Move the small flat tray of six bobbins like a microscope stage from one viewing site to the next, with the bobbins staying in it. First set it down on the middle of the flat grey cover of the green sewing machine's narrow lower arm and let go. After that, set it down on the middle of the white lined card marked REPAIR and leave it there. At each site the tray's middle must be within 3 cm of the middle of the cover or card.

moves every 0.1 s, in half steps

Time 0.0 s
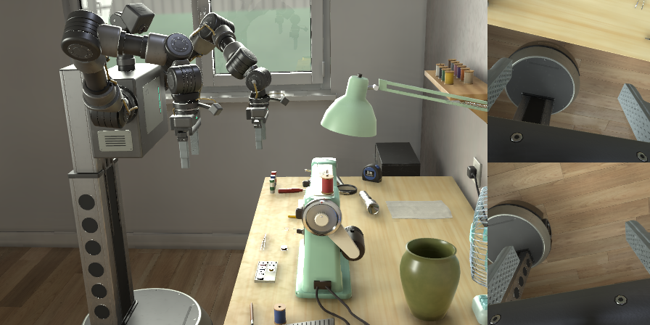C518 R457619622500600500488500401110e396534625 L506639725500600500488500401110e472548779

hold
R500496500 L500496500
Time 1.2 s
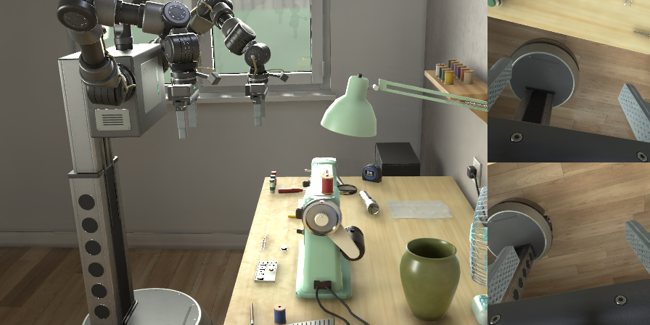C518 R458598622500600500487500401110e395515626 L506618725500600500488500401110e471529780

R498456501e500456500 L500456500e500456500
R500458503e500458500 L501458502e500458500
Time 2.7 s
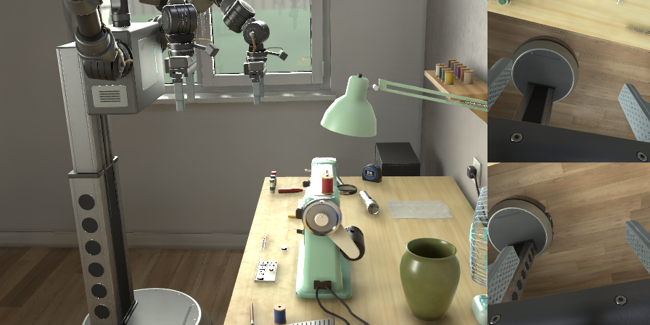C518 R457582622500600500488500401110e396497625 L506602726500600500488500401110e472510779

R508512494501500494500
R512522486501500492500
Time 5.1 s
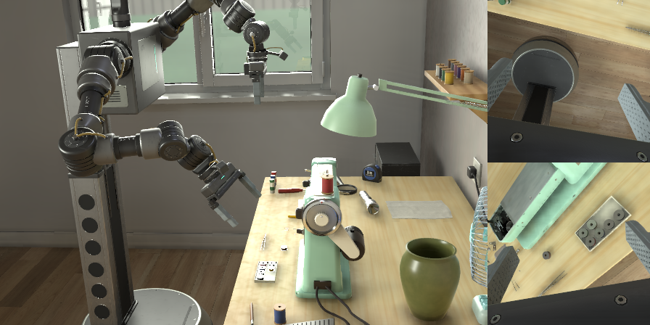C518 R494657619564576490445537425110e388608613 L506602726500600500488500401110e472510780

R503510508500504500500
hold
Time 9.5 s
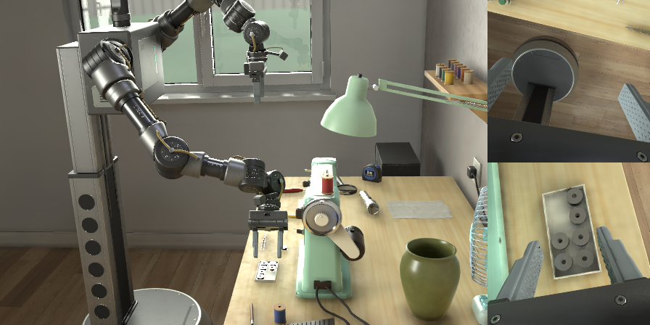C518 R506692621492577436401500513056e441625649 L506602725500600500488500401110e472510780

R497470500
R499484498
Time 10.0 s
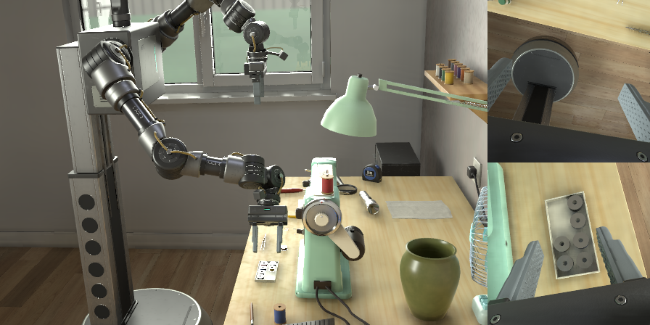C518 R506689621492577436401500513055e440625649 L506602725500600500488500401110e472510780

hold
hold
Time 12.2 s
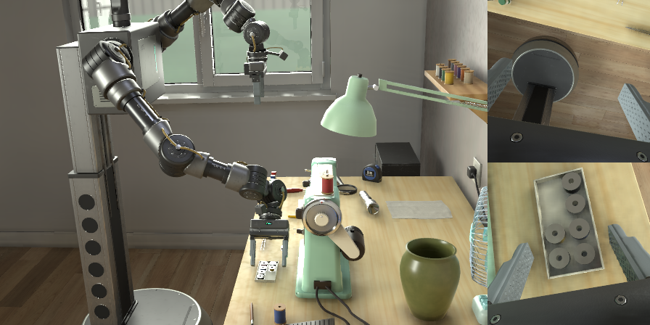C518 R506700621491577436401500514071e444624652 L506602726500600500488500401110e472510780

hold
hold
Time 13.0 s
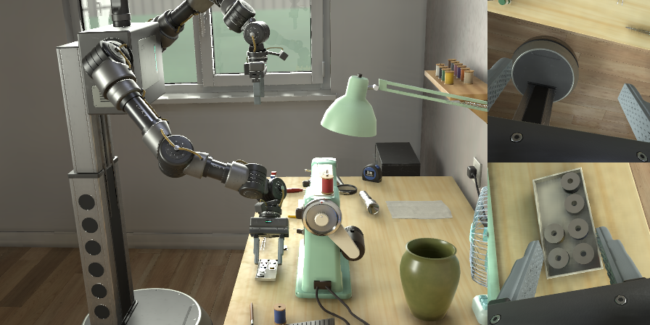C518 R506698621491577436401500514055e443625651 L506602726500600500488500401110e472510780

R500450500
R499456498
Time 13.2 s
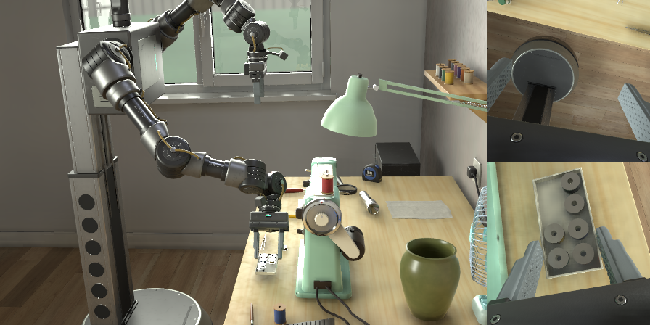C518 R506693621491577436401500514055e441625650 L506602725500600500488500401110e472510780

R499470498
R500484500
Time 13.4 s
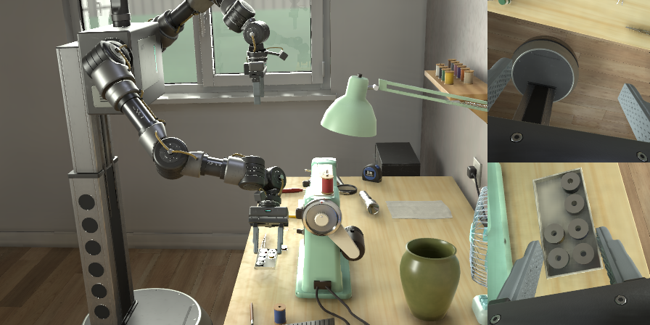C518 R506690621491577436401500514055e441626649 L506602726500600500488500401110e472510780

hold
hold
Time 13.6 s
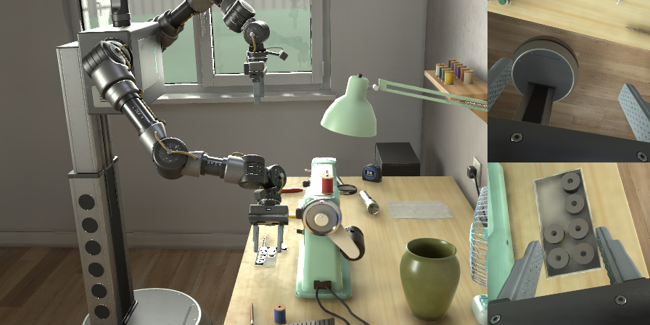C518 R506689621491577436401500514055e440626649 L506602726500600500488500401110e472510780

R501494502500488500500
R502490503500474500500e484500480
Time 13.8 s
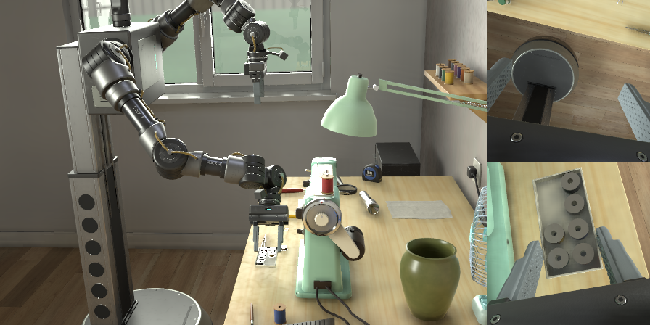C518 R506688621493577436401500511055e440626649 L507602726500600500488500401110e472510780

R505488503500462500500e472498468
R507484502500456500500e466494460
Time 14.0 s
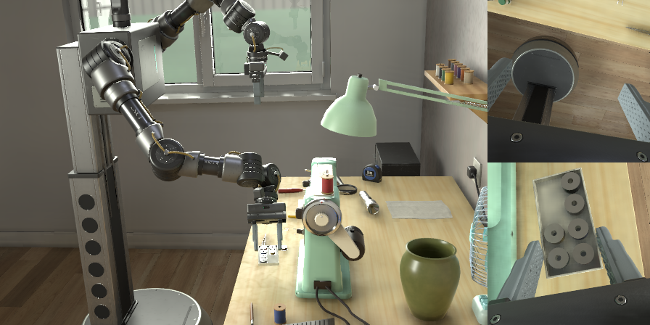C518 R507687622501576436400500498055e437626646 L506602726500600500488500401110e472510780

R507484505500452500500e464486454
R505484506500452500500
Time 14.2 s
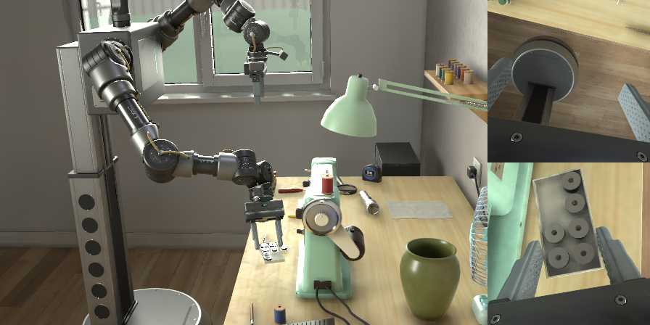C518 R508686622512576437402500482055e433625641 L506602725500600500488500401110e472510780

R506484508501452502500
R508484507501452502500
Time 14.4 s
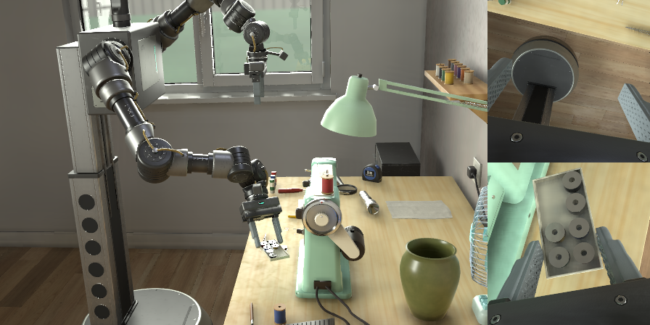C518 R508684623520576439405500469055e430622635 L506602726500600500488500401110e472510780

R506484508500452500500
R505484509500452500500
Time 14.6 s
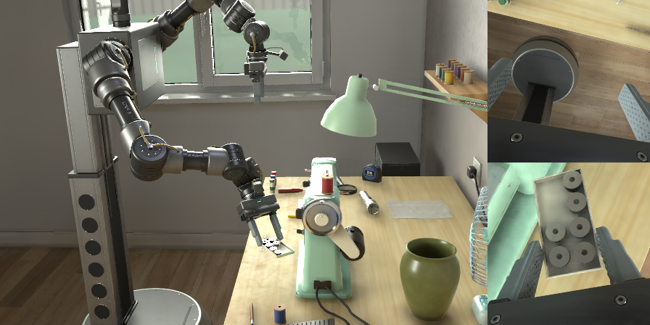C518 R509682624532576444414500449055e427618629 L506602726500600500488500401110e472510780

R505484509500454500500
R506484511502454499500
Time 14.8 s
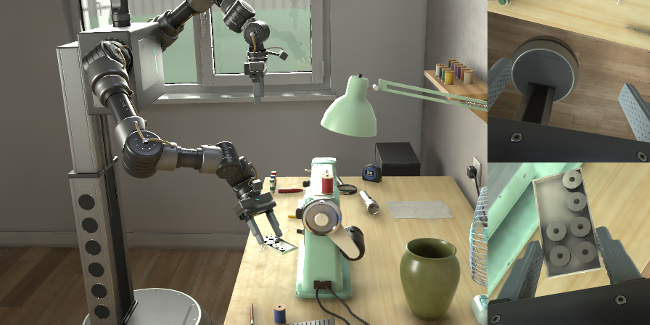C518 R509681625541577450423499436055e424613624 L506602725500600500488500401110e472510780

R506482511502452499500
R506484511500450500500
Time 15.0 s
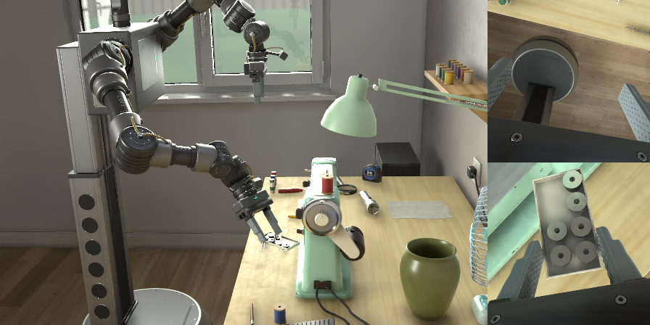C518 R510679626549577458435500424055e421609620 L506602726500600500488500401110e472510780

R512482509500450500500
R522484508502452499500e486464476
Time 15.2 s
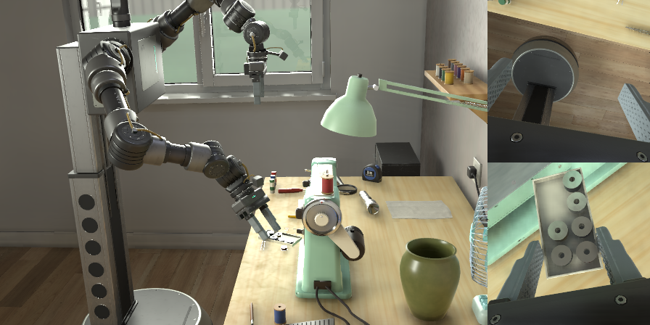C518 R511678627555577467449499414055e418605616 L506602725500600500488500401110e472510780

R544488501502456499500e506474488
R565496495500462500500e529488505
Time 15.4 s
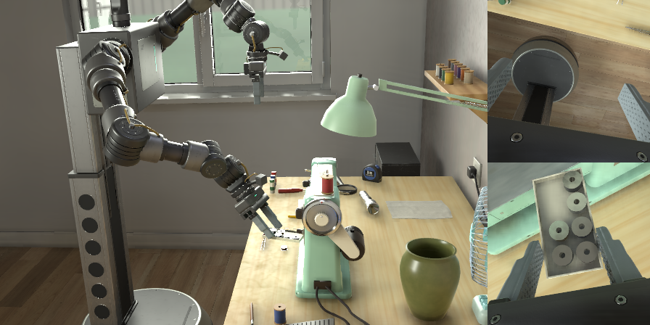C518 R514677627560577477464500407055e418602615 L506602725500600500488500401110e472510780

R579500491500470500500e545500518
R583502488500478500500e555504528
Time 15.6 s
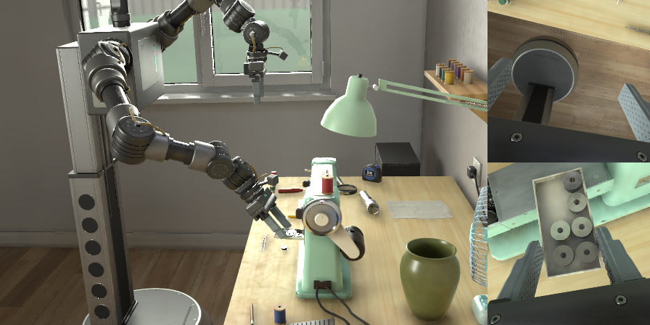C518 R520677627562577482473500404055e423602616 L506602725500600500488500401110e472510780

R583506488500482500500e560506534
R577508488499484498500e563506537
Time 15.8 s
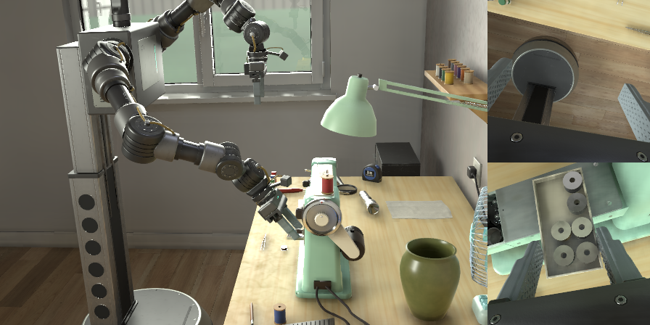C518 R531678625563577488481500402055e429602620 L507602725500600500488500401110e472510780

R554514491499488498500
R529520495
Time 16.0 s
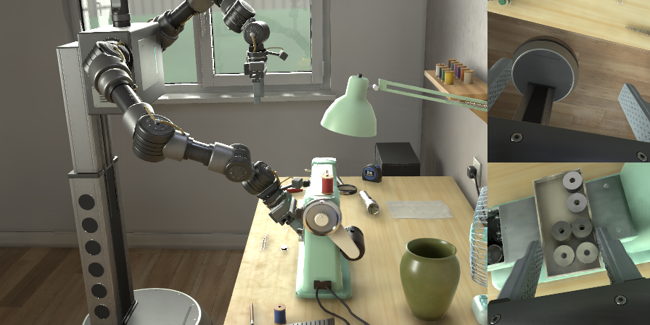C518 R537679624564577491486500401055e434603623 L507602726500600500488500401110e472510780

R509516498
R502506499500500500500
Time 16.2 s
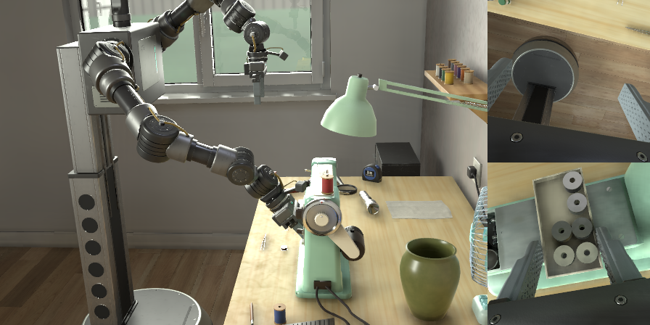C518 R539681623564576491487500401055e436604625 L507602726500600500488500401110e472510780

hold
hold
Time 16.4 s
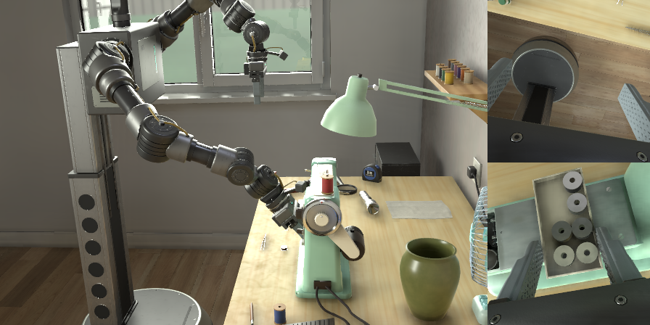C518 R539681623564577492487500401055e436604625 L506602726500600500488500401110e472510780

R500500500500500500523
hold
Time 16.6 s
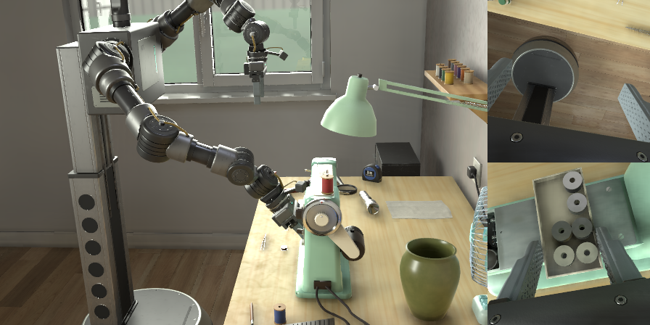C518 R539681623564577492487500401055e436604625 L506602726500600500488500401110e472510780

hold
hold
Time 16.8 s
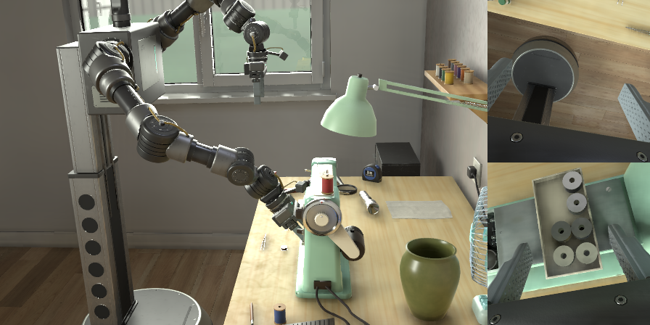C518 R539681623564577492487500401078e436604625 L506602726500600500488500401110e472510780

R498500501
R491496502
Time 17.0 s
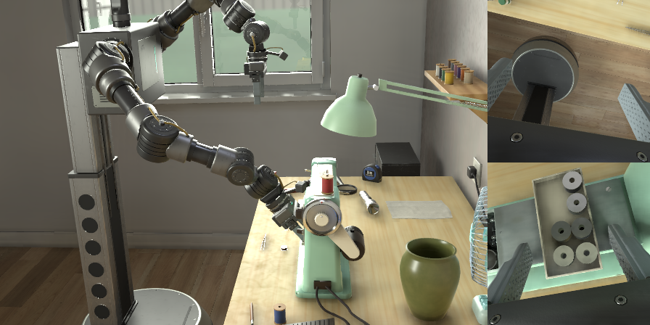C518 R539681623564577492487500401078e436604625 L506602726500600500488500401110e472510780

R480492503
R470486504
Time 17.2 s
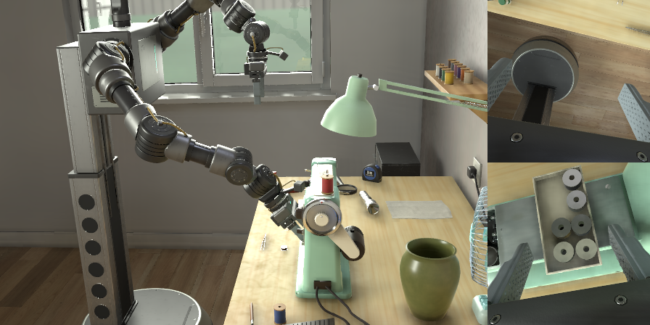C518 R537680624564577492487500401078e434603624 L507602726500600500488500401110e472510780

R462484504
R468484505
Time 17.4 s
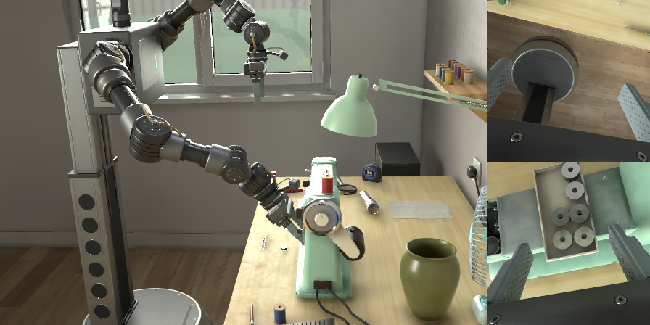C518 R534679624564577492487500401078e430603621 L507602726500600500488500401110e472510780

R475490504
R487496503
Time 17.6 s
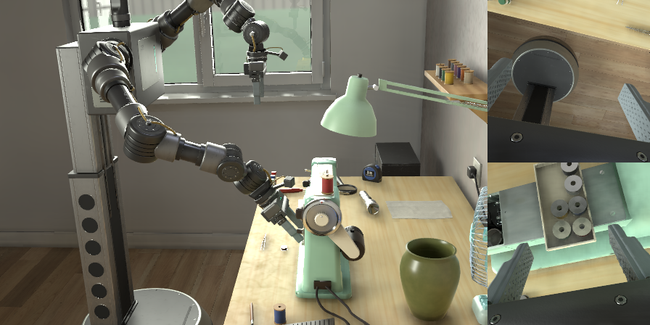C518 R531677624564576492487500401078e428602619 L506602725500600500488500401110e472510780

hold
hold
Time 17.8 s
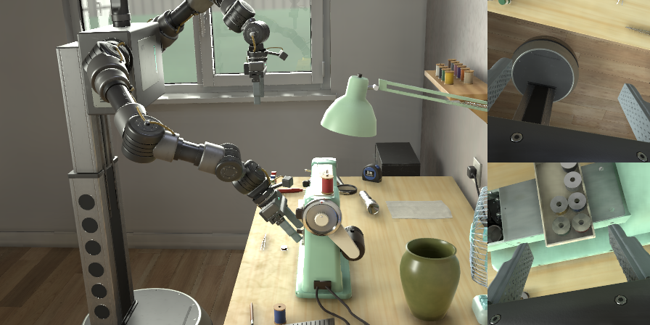C518 R530677624564577492487500401078e427602619 L506602726500600500488500401110e472510780

hold
R510502500
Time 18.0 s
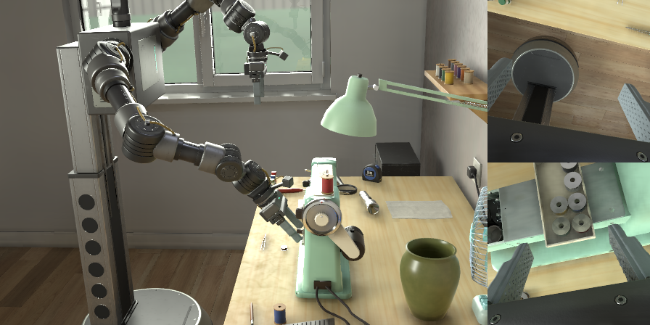C518 R530677624564577492487500401078e427602619 L506602726500600500488500401110e472510780

R519506498
R530512496
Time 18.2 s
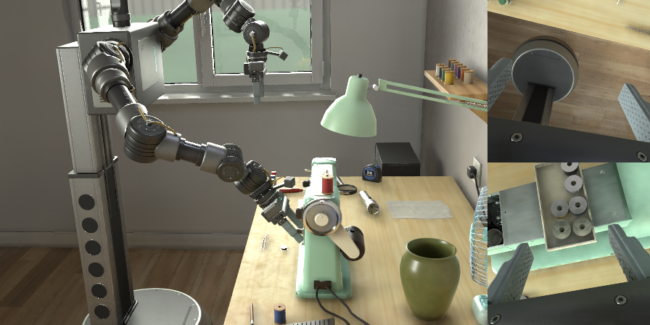C518 R532678624564577492487500401078e429602620 L506602725500600500488500401110e472510780

R535516496
R533514497
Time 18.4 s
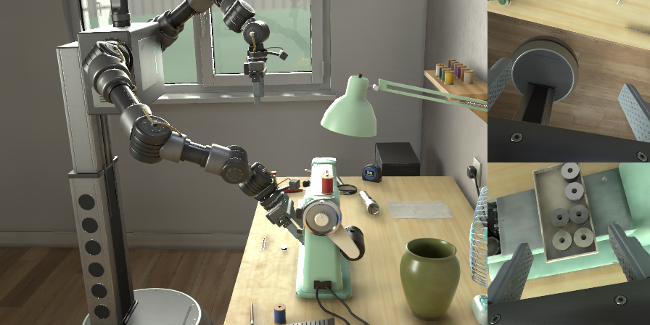C518 R535680624564577492487500401078e433603623 L506602726500600500488500401110e472510780

R523508497
R512502499
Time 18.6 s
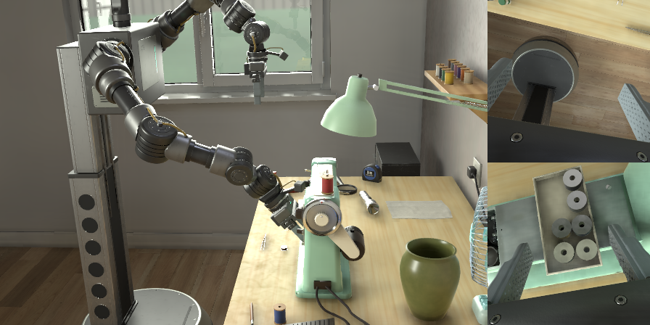C518 R538681623564577492487500401078e435604625 L507602726500600500488500401110e472510780

hold
hold
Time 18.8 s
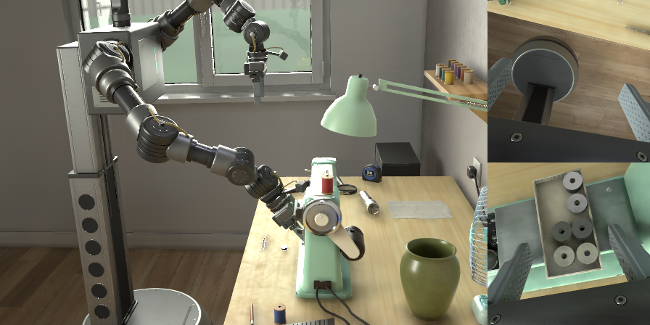C518 R539681623564577492487500401078e436604625 L506602726500600500488500401110e472510780

hold
R500500500500500500466
hold
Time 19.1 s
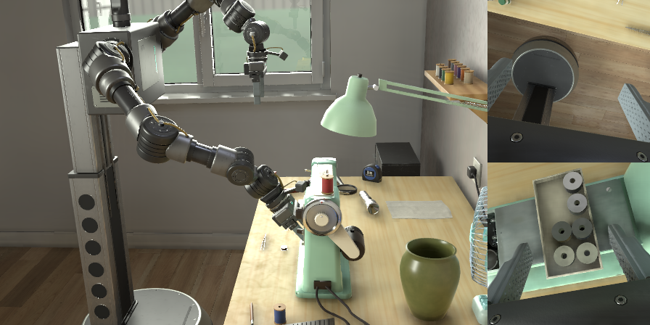C518 R539681623564577492487500401078e436604625 L506602725500600500488500401110e472510780

hold
hold
